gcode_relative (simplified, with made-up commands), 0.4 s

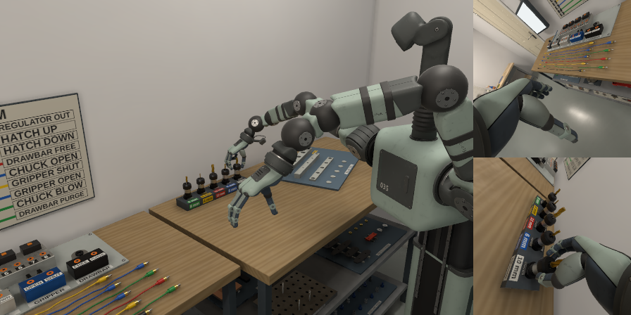R 346 -711 949, 0 1 -100, 100 -4 0, 35, tips 13 15 104, 20 63 105, 5 63 105, -8 34 55. L 570 71 1155, 0 0 -100, -100 0 0, 81, tips 13 10 103, 18 -89 104, 3 -89 105, -11 -90 102. Base. Camera 848 795 1579, -30 -89 -35, -94 33 -3

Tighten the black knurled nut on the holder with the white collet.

T1 G91 G1 X-0.6 Y-1.2 Z-0.3 A-0.1 B-0.2 C6.5 S6.7
T1 M100 (thumb) 2.2 21.1 -4.9
T1 M100 (index) -1.0 -10.1 -2.0
T1 M100 (middle) 0.0 -10.3 -3.0
T1 M100 (ring) 0.0 0.1 -1.8
T2 G91 G1 X0.2 Y0.4 Z-0.1
